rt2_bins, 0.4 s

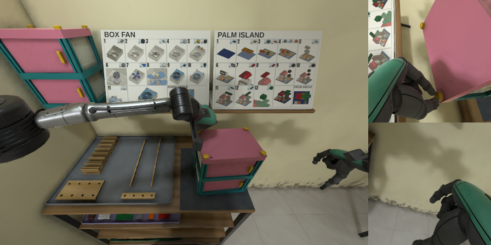R 301 -538 1001, 3 7 -100, 93 -37 0, 49, tips 15 3 125, 15 90 125, 6 43 74, -10 40 66, -21 39 60. L 478 -116 1095, 50 10 -86, -21 98 0, 0, tips 15 -37 125, 16 -56 125, 6 -44 74, -10 -40 66, -21 -39 59. Base. Head -6 36. Camera 102 -10 1424, 78 -9 -61, -11 -99 0

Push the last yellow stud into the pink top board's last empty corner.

0 128 128 128 128 128 128 126 128 128 128 128 128 128 128 128 128 128 128 128 128 128 128 128 128 126 128 128 128 255 128 128 128 128 128 128 128 128 128 128 128 128 128 128 128 128 128 128 128 128
